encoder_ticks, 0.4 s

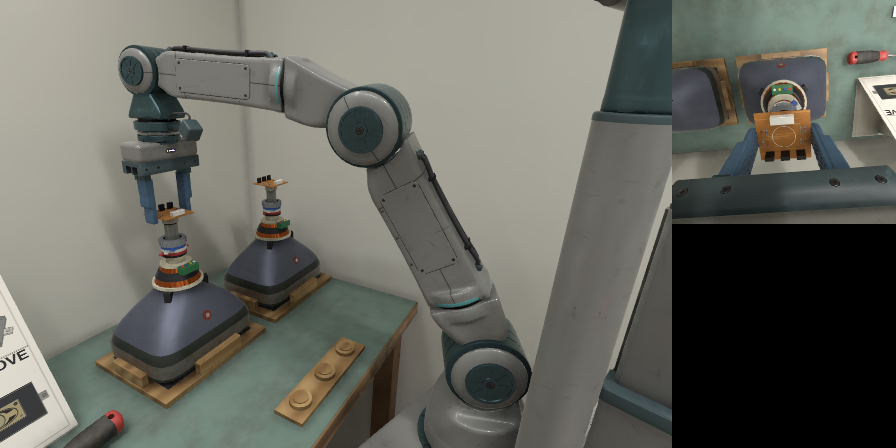R joints -37 24 -9 62 4 94 11, 516 279 1042, 1 0 -100, -31 95 0, 57. Torso joints 320. Camera -140 489 1247, 69 -64 -33, -67 -74 2
1626,2318,1943,2759,2090,3113,2173,57,320

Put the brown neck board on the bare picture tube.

1626,2319,1944,2771,2090,3104,2172,47,319
